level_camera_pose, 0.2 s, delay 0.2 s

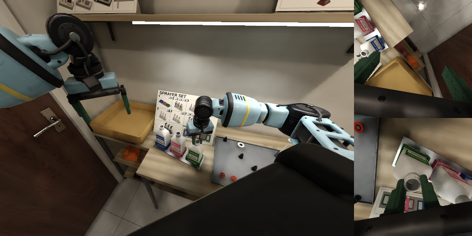R 101 472 377, -1 100 0, -99 -1 -16, 26. L -220 235 297, 0 100 0, -93 0 -37, 110. Base. Camera 639, 0 65 76, 100 0 0
R525618344499600500401499484026 L445559324500600500407500463110 B500500500

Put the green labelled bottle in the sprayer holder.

R525618344499600500401499484042
